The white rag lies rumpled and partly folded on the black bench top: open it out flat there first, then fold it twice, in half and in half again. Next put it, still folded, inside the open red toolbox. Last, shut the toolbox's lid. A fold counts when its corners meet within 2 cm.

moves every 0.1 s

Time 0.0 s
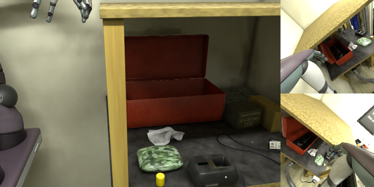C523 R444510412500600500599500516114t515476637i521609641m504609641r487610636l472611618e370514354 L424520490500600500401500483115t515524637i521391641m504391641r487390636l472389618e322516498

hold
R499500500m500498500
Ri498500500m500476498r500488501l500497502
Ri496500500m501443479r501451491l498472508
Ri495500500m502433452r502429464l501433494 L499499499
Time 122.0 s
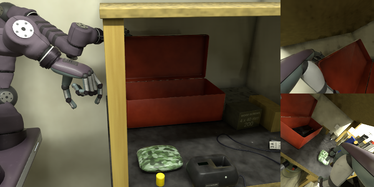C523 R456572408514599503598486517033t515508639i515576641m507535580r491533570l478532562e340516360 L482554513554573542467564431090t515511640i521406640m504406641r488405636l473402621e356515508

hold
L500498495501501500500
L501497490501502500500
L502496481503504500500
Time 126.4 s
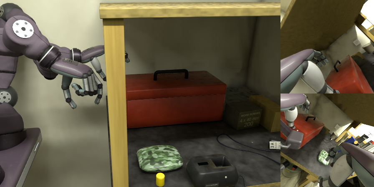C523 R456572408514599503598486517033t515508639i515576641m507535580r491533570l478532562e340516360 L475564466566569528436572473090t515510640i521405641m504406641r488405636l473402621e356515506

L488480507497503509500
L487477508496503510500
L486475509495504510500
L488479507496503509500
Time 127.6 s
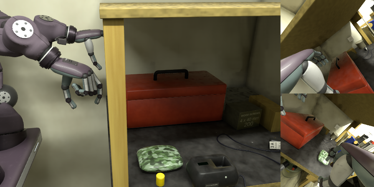C523 R456572408514599503598486517033t515508639i515576641m507535580r491533570l478532562e340516360 L468554469554582519423557473090t515510640i521405641m504406641r488405636l473402621e330512487

hold
hold
hold
hold
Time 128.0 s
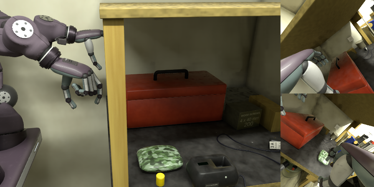C523 R456572408514599503598486517033t515508639i515576641m507535580r491533570l478532562e340516360 L468554469554582519423557473090t515510640i521405641m504406641r488405636l473402621e330512487

done
